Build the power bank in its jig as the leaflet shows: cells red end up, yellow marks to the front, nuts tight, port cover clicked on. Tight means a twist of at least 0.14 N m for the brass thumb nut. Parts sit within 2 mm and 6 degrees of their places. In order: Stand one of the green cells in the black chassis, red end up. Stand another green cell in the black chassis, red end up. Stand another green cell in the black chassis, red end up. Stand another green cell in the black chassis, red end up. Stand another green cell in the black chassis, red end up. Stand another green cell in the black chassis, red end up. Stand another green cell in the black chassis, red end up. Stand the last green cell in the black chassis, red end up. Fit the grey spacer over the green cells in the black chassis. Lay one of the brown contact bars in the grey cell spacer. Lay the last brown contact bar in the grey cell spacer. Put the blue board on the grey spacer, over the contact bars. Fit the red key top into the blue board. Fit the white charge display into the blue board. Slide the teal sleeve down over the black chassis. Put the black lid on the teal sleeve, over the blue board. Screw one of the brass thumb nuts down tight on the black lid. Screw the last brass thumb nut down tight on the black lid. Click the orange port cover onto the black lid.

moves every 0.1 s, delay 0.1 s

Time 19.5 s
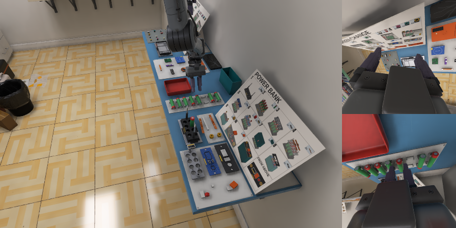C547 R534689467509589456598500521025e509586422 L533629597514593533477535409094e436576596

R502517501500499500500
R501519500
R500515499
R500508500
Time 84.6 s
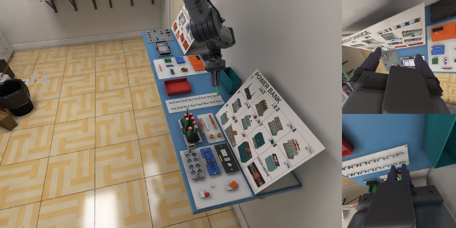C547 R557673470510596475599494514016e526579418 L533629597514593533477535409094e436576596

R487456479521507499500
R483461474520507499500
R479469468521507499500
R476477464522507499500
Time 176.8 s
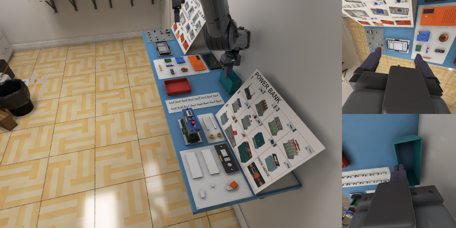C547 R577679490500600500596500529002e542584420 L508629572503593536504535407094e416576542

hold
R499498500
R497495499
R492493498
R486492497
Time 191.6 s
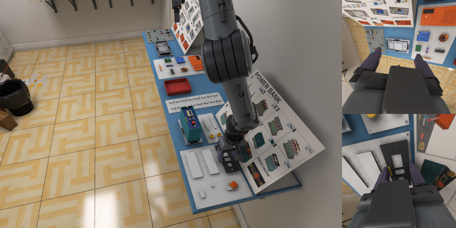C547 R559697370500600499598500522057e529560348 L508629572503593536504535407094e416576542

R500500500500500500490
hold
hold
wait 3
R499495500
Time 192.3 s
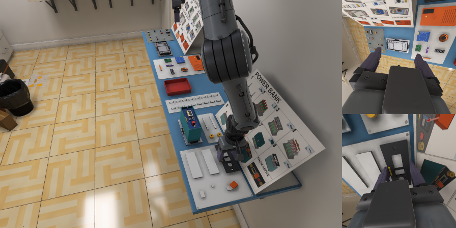C547 R559696370500600500598500522057e529560348 L508629572503593536504535407094e416576542

R499488501
R497477502
R495466506
R490457510
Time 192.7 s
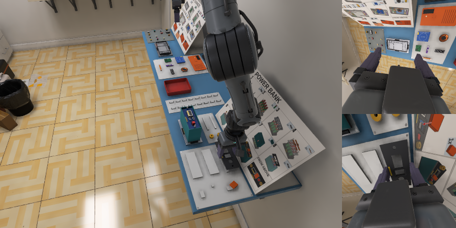C547 R557687372500600499598500522057e530552342 L508629572503593535504535407094e416576542

R485453515
R478458522
R473467528
R466478535
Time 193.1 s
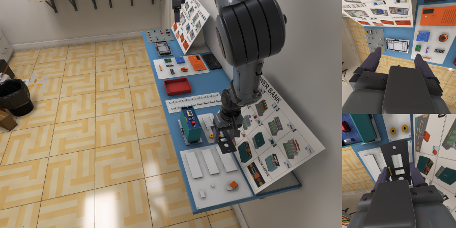C547 R549669381501600499598500522057e533539335 L508629572503593535504535407094e416576542

R461488539
R459496542
R460501541
R465505537
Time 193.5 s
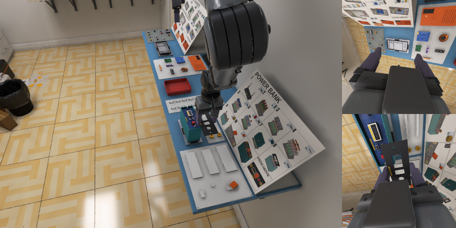C547 R529666400500600499598500522057e524546337 L508629572503593536504535407094e416576542

R471507530
R481507520
R489507511
R496504504501499500500
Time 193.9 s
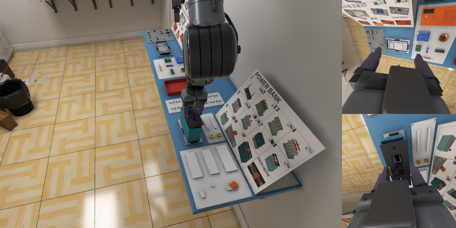C547 R522669408500600500598500522057e517554341 L508629572503593536504535407094e416576542

hold
R500500499
hold
hold
hold
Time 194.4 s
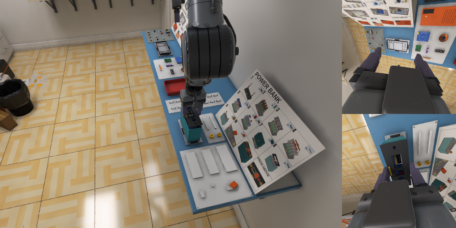C547 R522669408500600500597500523057e517554341 L508629572503593536504535407094e416576542

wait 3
R500502500
R500504501500501500500
R500505501
R500506500
R500506500
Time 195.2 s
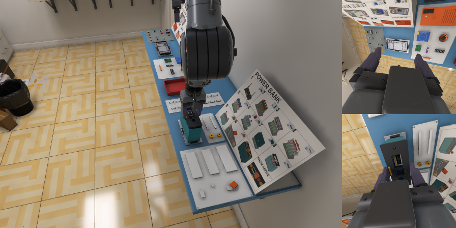C547 R522671408500600500598500522057e517555342 L508629572503593536504535407094e416576542

R500505500
R500503500
hold
hold
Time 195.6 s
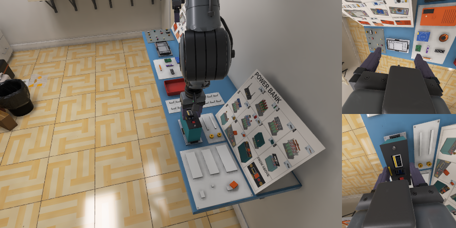C547 R522673408500600500598500522057e516556343 L508629572503593536504535407094e416576542

R500500500500500500514
R500500500500500500507
hold
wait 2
R501497500500499500500
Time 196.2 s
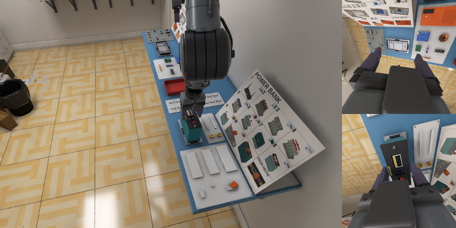C547 R522673408500600500598500522064e516556343 L508629572503593536504535407094e416576542

R502493499500498500500
R508489496499494500500
R515486493499489500468
R525487490500481500500
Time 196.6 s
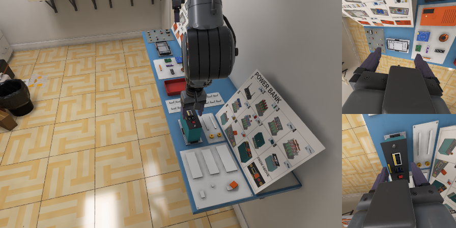C547 R525668407500600499595500531049e520553340 L507629572503593536504535407094e416576542

R533493486500474500500
R536503485500470500500
R534513486500468501500
R527525489500468501500
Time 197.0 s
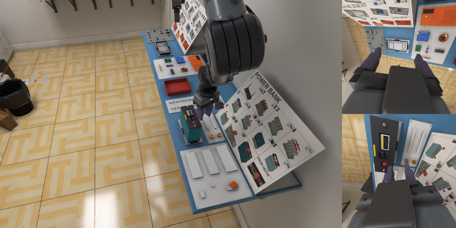C547 R540669400500600500572500569032e532549340 L508629572503593536504535407094e416576542

R519534492500468500500
R511537495500472500500
R507536497500477500500
R504528499500484500500
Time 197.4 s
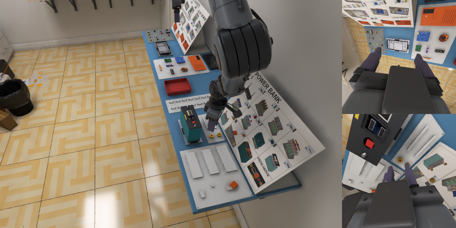C547 R546685398500600500537500593032e535557347 L508629572503593536504535407094e416576542

R501518499500492500500
R500509499500497500500
hold
hold
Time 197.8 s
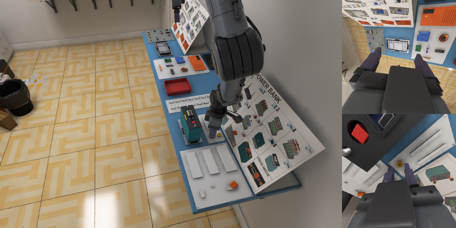C547 R546690398500600500530501595032e535560350 L508629572503593536504535407094e416576542

hold
R500500500
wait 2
R500508501500499499500
R500515502
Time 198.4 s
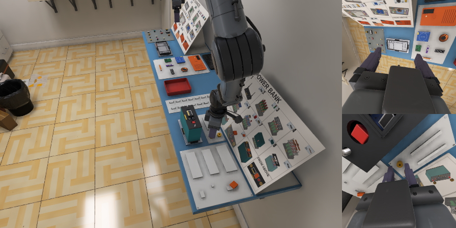C547 R547691398500600499529500596032e534561351 L508629571503593535504535407094e416576542

R500514502
R501510501501500500500
hold
R499502500
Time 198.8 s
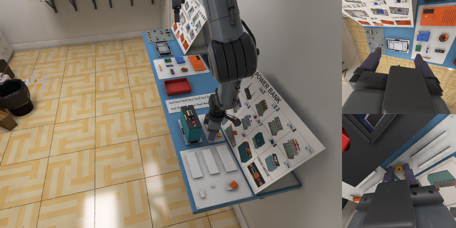C547 R547696398500600500529500596032e534564353 L508629572503593536504535407094e416576542

hold
R500500500500500500468
hold
hold
hold
